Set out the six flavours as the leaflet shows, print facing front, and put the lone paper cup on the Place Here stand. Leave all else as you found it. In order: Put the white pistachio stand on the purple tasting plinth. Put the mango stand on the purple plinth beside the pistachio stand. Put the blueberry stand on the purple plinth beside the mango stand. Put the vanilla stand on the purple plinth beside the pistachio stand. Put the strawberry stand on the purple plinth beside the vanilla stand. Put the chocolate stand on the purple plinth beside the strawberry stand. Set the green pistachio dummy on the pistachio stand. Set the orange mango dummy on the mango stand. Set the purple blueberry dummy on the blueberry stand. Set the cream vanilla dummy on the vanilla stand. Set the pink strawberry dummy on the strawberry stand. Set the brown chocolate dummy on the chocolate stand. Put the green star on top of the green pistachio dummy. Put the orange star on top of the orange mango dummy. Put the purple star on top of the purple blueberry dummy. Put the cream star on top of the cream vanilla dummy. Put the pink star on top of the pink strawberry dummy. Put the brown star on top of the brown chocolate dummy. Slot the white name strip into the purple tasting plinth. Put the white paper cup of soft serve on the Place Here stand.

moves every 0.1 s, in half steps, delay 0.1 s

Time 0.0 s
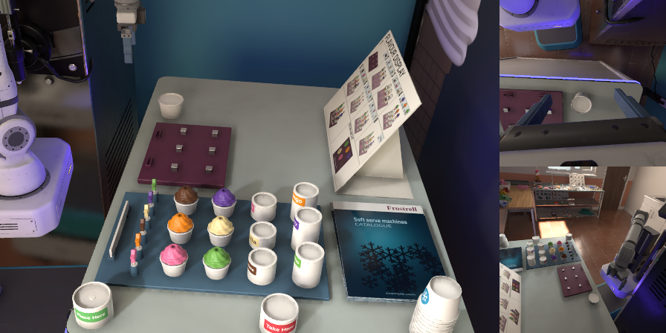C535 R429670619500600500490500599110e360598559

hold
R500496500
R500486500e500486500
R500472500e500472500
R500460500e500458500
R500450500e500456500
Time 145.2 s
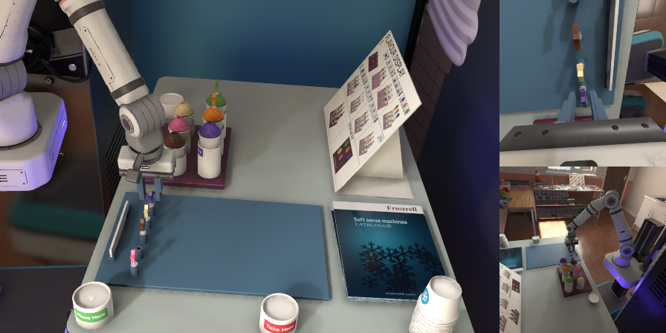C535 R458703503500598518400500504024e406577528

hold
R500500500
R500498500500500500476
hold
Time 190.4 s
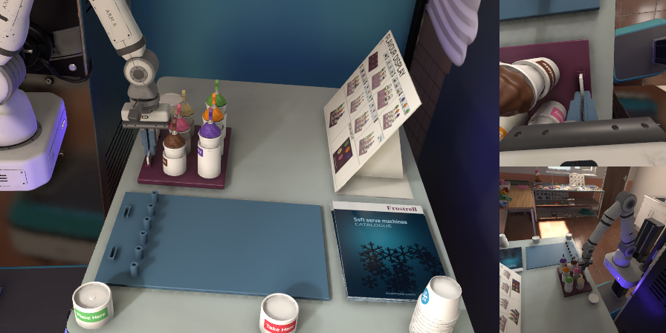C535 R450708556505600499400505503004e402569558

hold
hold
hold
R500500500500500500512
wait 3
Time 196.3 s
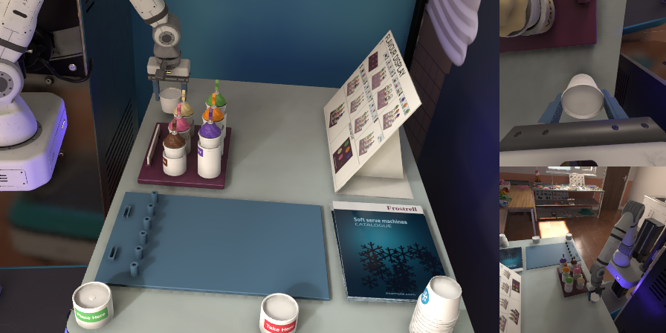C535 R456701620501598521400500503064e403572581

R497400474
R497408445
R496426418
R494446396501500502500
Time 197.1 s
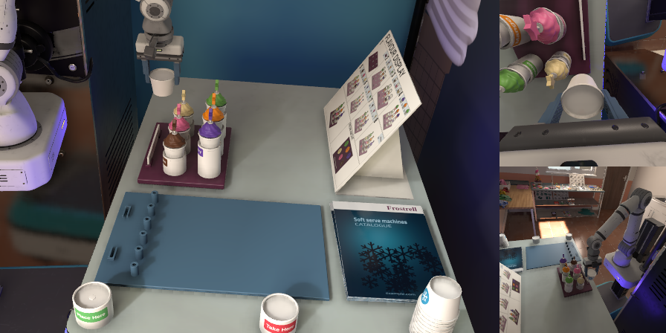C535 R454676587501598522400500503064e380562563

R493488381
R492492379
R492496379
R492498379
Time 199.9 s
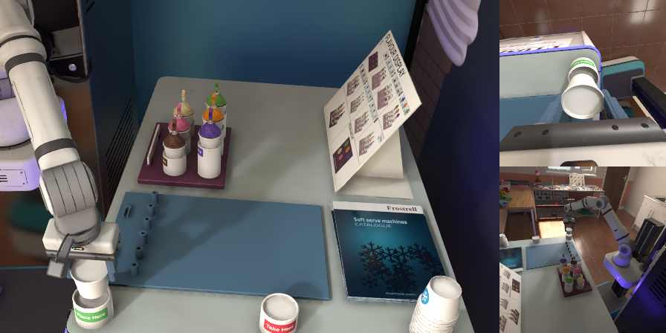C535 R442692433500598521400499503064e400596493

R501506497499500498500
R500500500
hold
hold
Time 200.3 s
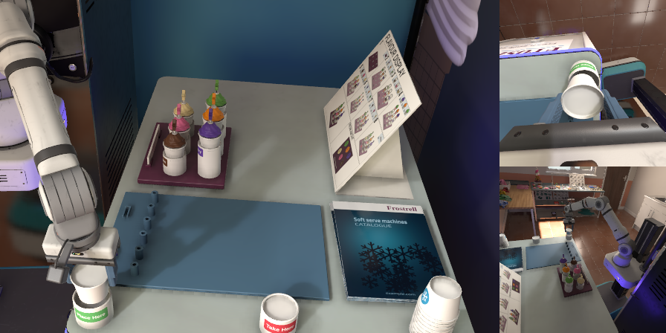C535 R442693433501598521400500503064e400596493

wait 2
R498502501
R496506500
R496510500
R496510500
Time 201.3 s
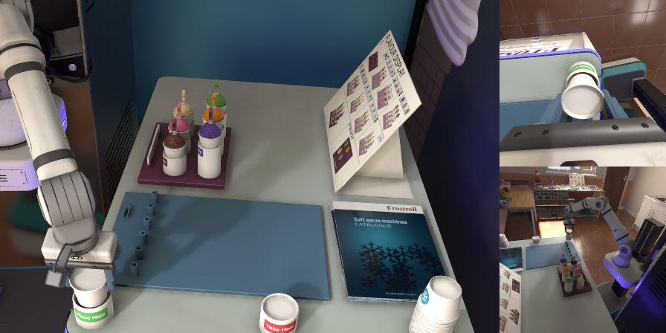C535 R442696433501598521400500503064e400597492

R500506500
hold
hold
R500500500500500500518
hold
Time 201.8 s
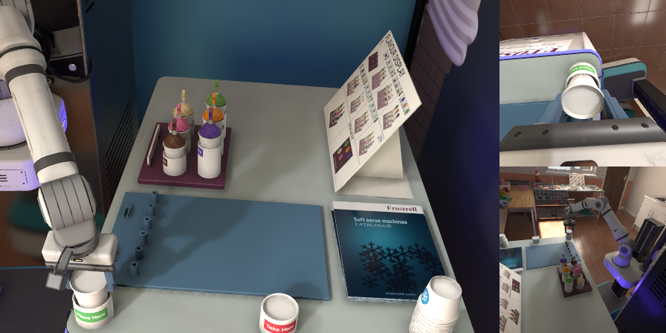C535 R442697433501598521400500503064e400597492

hold
hold
hold
hold
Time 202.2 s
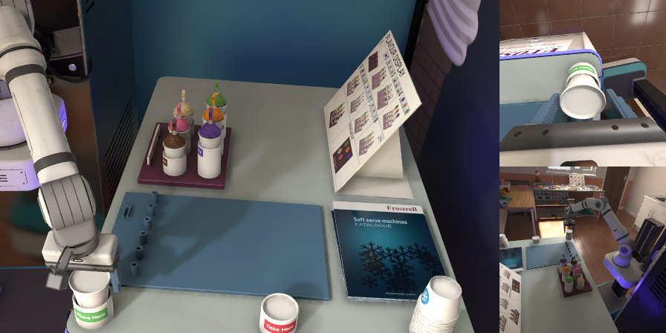C535 R442697433501598521400500503082e400597492

R500496500
R500486500
R500472500
R500458500
R496448500
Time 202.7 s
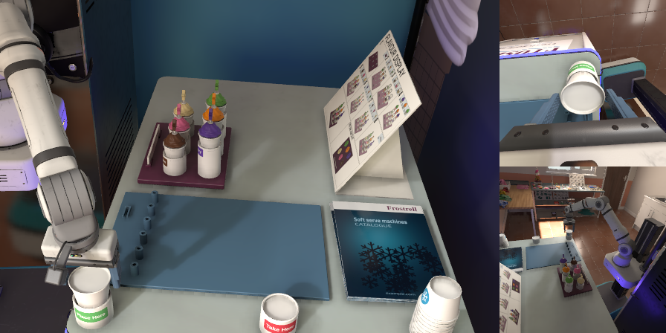C535 R442692433501598521400500503082e399596493

R490442499
R473440496500500500528
R449438494
R423442492
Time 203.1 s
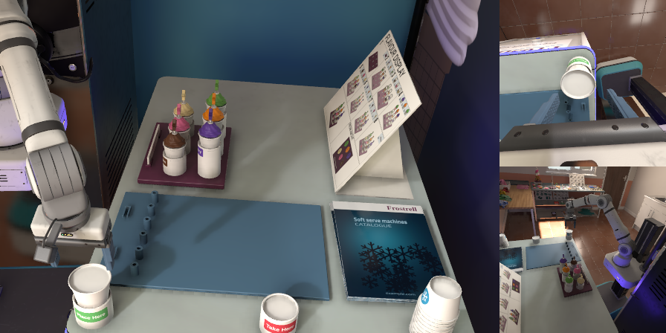C535 R436681432501598521400500503092e395590497

R408446490
R401456490
R399460489
R396468488
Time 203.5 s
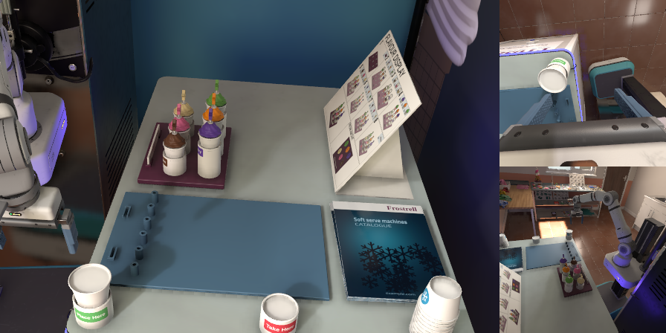C535 R417671430501598521400500503110e384583500

R396474488
R404486491
R418496492
R443506495
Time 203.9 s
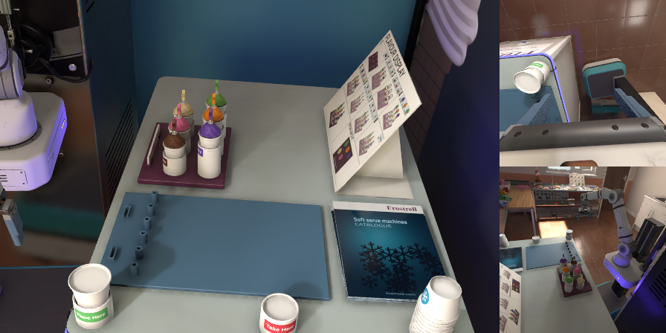C535 R398668428501598521400500503110e376580501

R466514496
R486512499
R496508500
R500502500
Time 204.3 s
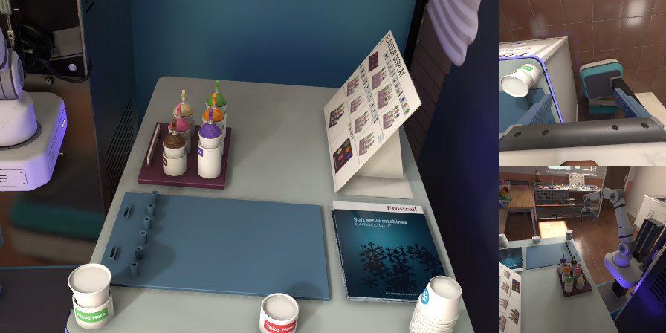C535 R393670428501598521400500503110e374580501

hold
hold
hold
hold
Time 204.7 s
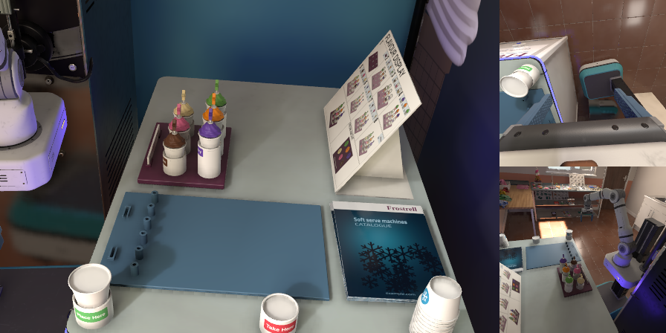C535 R393670428501598521400500503110e374580501

hold
hold
hold
hold
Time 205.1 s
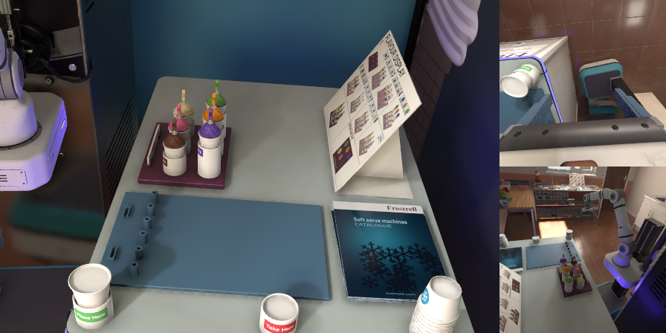C535 R393670428501598521400500503110e374580501

done
